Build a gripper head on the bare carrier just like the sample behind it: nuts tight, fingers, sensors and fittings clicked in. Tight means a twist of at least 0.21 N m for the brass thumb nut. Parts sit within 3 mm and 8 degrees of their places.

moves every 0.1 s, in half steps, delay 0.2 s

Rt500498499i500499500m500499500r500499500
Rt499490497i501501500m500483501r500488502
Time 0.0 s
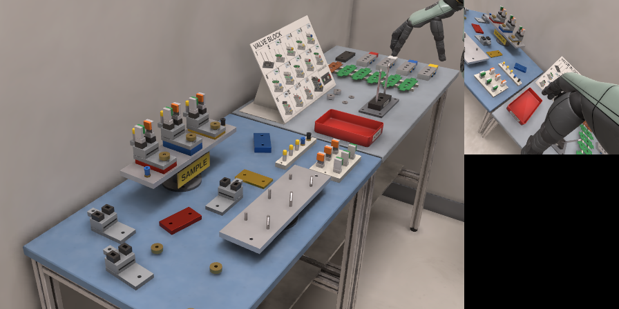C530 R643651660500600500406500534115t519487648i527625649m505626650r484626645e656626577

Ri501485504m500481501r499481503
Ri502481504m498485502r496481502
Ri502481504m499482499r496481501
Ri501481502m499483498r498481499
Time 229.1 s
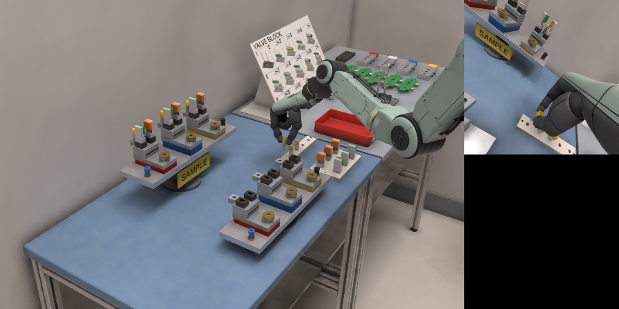C530 R541702623500600501417499556000t519542648i522569650m508552586r487549576e607653533

R454444402i502484494m500500496r500500497
R450458395m500500496r500501497
R450468391497498499500
R449476389m500500496r500501497
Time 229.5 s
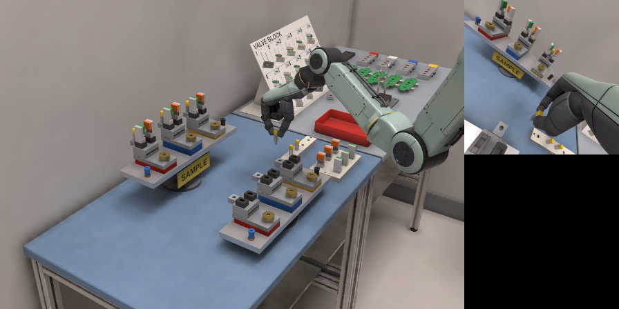C530 R532688604500600501417499556000t519543648i522569650m508552581r487549572e606657524

R446482388
R446488388
R448492387m500502498r500501498
R449496389
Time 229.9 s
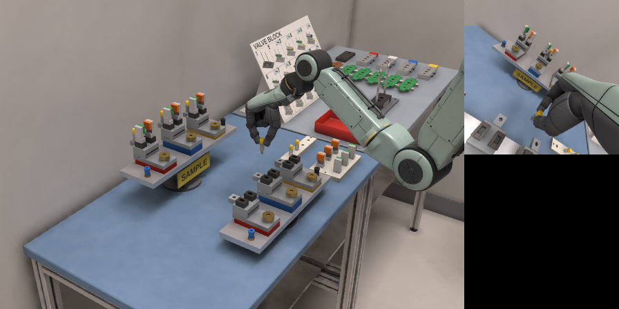C530 R521683579500600501417500556000t519543648i522569650m508552577r487550569e605660513

R452502394
R455508404
R461514417
R469518435
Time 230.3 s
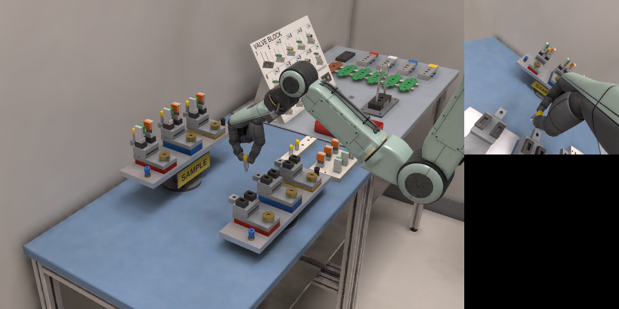C530 R510683556500600501417500556000t519543648i522569650m508554576r487551567e605662504

R477522451
R487526471
R497524490
R502514499
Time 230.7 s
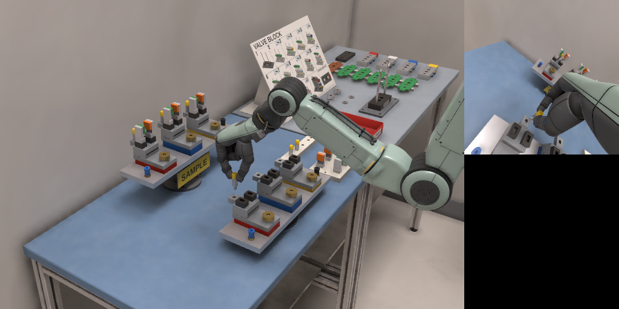C530 R504687542500600500417500556000t519543648i522569650m508554576r487551567e605662499

hold
R500500500
hold
hold
R500504500
